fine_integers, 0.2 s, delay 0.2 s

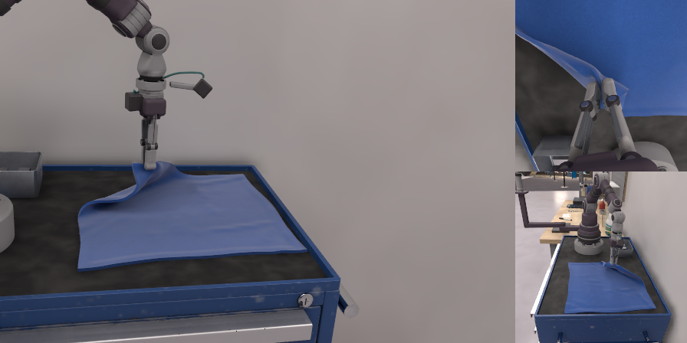R 278 106 85, 0 0 -100, 28 -96 0, 3. Camera 191 -778 386, 28 90 -33, 96 -26 9
27769,10646,8457,-31060,-4474,-5,342

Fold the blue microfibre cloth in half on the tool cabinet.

30235,1232,11361,-30794,-6280,27,0
